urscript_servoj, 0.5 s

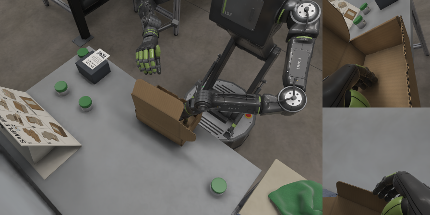R joints 35 49 -38 122 29 -23 53, 514 -84 1054, 49 68 -55, 63 15 76, 48, tips 15 16 125, 21 78 126, 4 79 125, -12 79 122, -28 81 109. L joints 65 28 -84 87 65 -46 5, 519 16 797, 1 0 -100, -57 82 0, 74, tips 14 -2 124, 21 -92 125, 4 -90 125, -13 -91 122, -27 -92 108. Torso joints 393. Base. Camera 959 356 1801, -38 -36 -85, -66 75 -2
servoj([0.6146, 0.8561, -0.6591, 2.1337, 0.5077, -0.4084, 0.9254]) # right
rq_move(129) # right
set_thumb([0.015, 0.016, 0.125]) # right
set_index([0.021, 0.078, 0.126]) # right
set_middle([0.004, 0.079, 0.125]) # right
set_ring([-0.012, 0.079, 0.122]) # right
set_little([-0.028, 0.081, 0.109]) # right
servoj([1.1427, 0.4879, -1.4639, 1.5149, 1.1386, -0.8045, 0.0945]) # left
rq_move(58) # left
set_thumb([0.014, -0.002, 0.124]) # left
set_index([0.021, -0.092, 0.125]) # left
set_middle([0.004, -0.090, 0.125]) # left
set_ring([-0.013, -0.091, 0.122]) # left
set_little([-0.027, -0.092, 0.108]) # left
set_torso([0.393])
set_base([0.000, 0.000, 0.0000])

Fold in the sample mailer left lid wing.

servoj([0.6126, 0.8562, -0.6566, 2.1369, 0.5056, -0.4094, 0.9262]) # right
rq_move(127) # right
set_thumb([0.015, 0.015, 0.124]) # right
set_index([0.020, 0.078, 0.126]) # right
set_middle([0.005, 0.079, 0.126]) # right
servoj([1.2634, 0.6231, -1.3715, 1.7247, 1.2160, -0.9645, 0.3168]) # left
rq_move(76) # left
set_thumb([0.015, -0.007, 0.124]) # left
set_index([0.021, -0.088, 0.125]) # left
set_middle([0.004, -0.088, 0.125]) # left
set_ring([-0.013, -0.089, 0.122]) # left
set_little([-0.027, -0.092, 0.109]) # left
set_base([0.000, 0.000, 0.0003])
